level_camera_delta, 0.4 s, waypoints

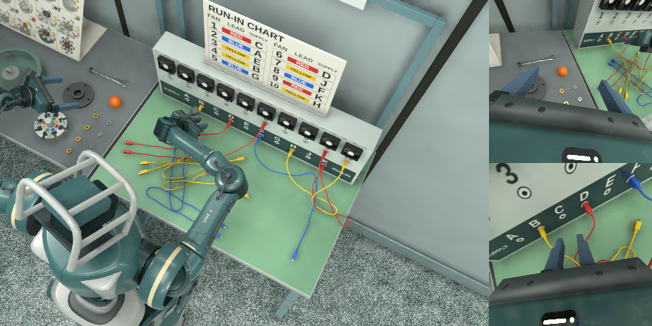R -88 1494 855, 50 70 51, 71 1 -71, 24. L -529 1383 898, 70 53 48, 57 0 -82, 110. Base. Camera 1593, 4 90 43, 100 -4 0

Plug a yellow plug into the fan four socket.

R554513410499558500500 L500500500 B500500500
